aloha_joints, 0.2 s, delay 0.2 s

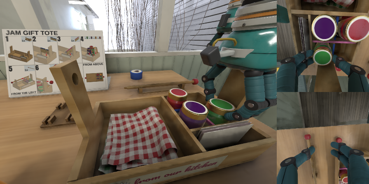R joints 88 75 -77 82 -80 87 26, 510 -381 161, 0 0 -100, -100 0 0, 41, tips 0 -29 145, 12 28 147, -12 28 147. L joints 104 -2 -78 69 -88 78 91, 334 -236 96, 0 -10 -99, 100 0 0, 43, tips 0 30 145, 12 -31 146, -12 -28 146. Torso joints 486. Base. Head -10 30. Camera 197 -16 227, 85 -15 -50, -17 -99 0
[1.808, -0.038, -1.364, 1.208, -1.539, 1.364, 1.597, 0.34, 0.000, 0.030, 0.145, 0.012, -0.031, 0.146, -0.012, -0.028, 0.146, 1.532, 1.309, -1.350, 1.426, -1.394, 1.515, 0.446, 0.32, 0.000, -0.029, 0.145, 0.012, 0.028, 0.147, -0.012, 0.028, 0.147, 0.486, 0.000, 0.000, 0.000, -0.173, 0.522]

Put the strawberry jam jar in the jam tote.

[1.807, -0.037, -1.364, 1.209, -1.539, 1.364, 1.597, 0.41, 0.000, 0.035, 0.146, 0.012, -0.034, 0.146, -0.012, -0.033, 0.147, 1.533, 1.310, -1.349, 1.427, -1.393, 1.516, 0.445, 0.32, 0.000, -0.029, 0.145, 0.012, 0.028, 0.147, -0.012, 0.028, 0.146, 0.486, 0.000, 0.000, 0.000, -0.175, 0.522]
